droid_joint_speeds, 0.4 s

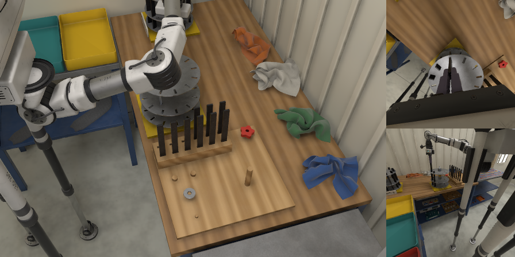R joints 6 106 -80 92 -74 99 16, 630 351 1111, 0 0 -100, 95 -30 0, 5. Torso joints 686. Base. Camera 616 -812 1987, 4 64 -77, 100 -7 0

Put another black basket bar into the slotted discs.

[0.03, -0.15, -0.16, 0.14, -0.15, -0.17, 0.05, 1.00, 0.000, 0.000, 0.000, 0.000]
